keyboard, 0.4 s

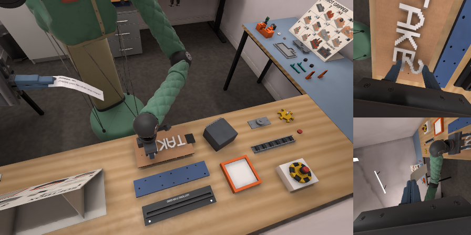R -305 338 329, 94 20 28, -19 98 -6, 0. L -85 754 335, 0 100 -1, 28 -1 -96, 53. Camera 823, 3 83 56, 100 -4 0

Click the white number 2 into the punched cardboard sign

L> a29 w15 x10
